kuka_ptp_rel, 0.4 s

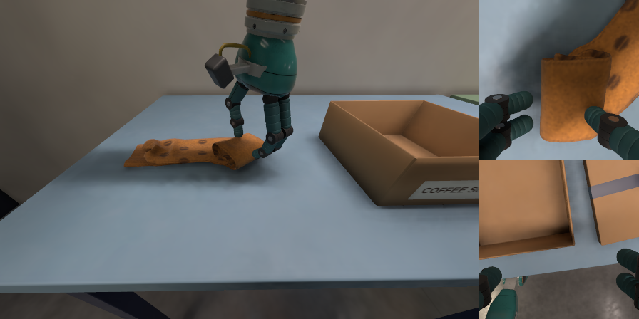R joints 78 94 -45 120 -76 95 -45, 398 -328 192, -1 0 -100, 6 -100 0, 100, tips 0 -59 146, 12 57 147, -12 58 147. L joints 127 34 -113 105 -83 60 141, 435 31 48, 11 12 -99, 65 75 16, 44, tips 0 31 145, 12 -30 146, -12 -30 146. Torso joints 438. Base. Head 9 37. Camera 190 13 189, 79 12 -61, 15 -99 0

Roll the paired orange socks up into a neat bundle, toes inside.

R: PTP_REL {A1 -0.04, A2 0.05, A3 -0.01, A4 -0.02, A5 0.01, A6 -0.05, A7 -0.07}
R: GRIP(100.1)
L: PTP_REL {A1 -2.22, A2 -1.78, A3 -1.47, A4 -1.34, A5 -2.71, A6 -1.12, A7 1.66}
L: GRIP(34.6)
L: SET_thumb({thumb_x 0.0, thumb_y 0.1, thumb_z 1.5})
L: SET_index({index_x 0.0, index_y 1.8, index_z 1.2})
L: SET_middle({middle_x 0.0, middle_y 0.2, middle_z 1.5})
